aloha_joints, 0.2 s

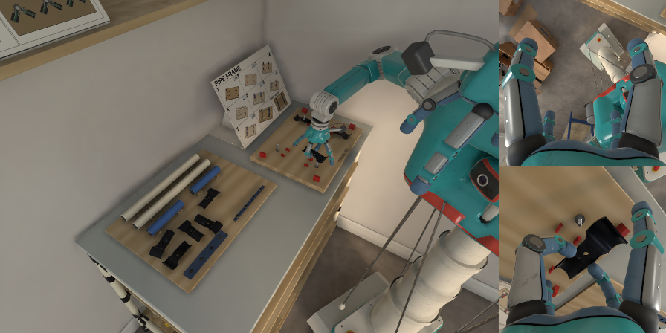R joints -51 60 25 133 62 -82 -8, 132 -508 895, 0 -1 -100, 94 34 0, 25, tips 0 -20 111, 77 0 122, 0 19 111, -79 0 121. L joints 132 18 -77 40 -56 115 -31, 417 -17 1393, 0 0 -100, 0 -100 0, 126, tips 0 73 123, 73 0 123, 0 -73 123, -73 0 123. Torso joints 523. Base. Camera 744 70 1616, -37 -62 -70, -86 51 0
[2.311, 0.319, -1.336, 0.704, -0.984, 2.008, -0.548, 1.00, 0.000, 0.073, 0.123, 0.073, 0.000, 0.123, 0.000, -0.073, 0.123, -0.073, 0.000, 0.123, -0.895, 1.039, 0.443, 2.321, 1.085, -1.430, -0.146, 0.20, 0.000, -0.020, 0.111, 0.077, 0.000, 0.122, 0.000, 0.019, 0.111, -0.079, 0.000, 0.121, 0.523, 0.000, 0.000, 0.000]

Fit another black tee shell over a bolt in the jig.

[2.311, 0.315, -1.337, 0.695, -0.985, 2.009, -0.553, 1.00, 0.000, 0.073, 0.123, 0.073, 0.000, 0.123, 0.000, -0.073, 0.123, -0.073, 0.000, 0.123, -0.954, 1.003, 0.395, 2.308, 1.025, -1.351, -0.276, 0.08, 0.000, -0.011, 0.106, 0.077, 0.000, 0.121, 0.000, 0.006, 0.103, -0.079, 0.000, 0.121, 0.523, 0.000, 0.000, 0.000]
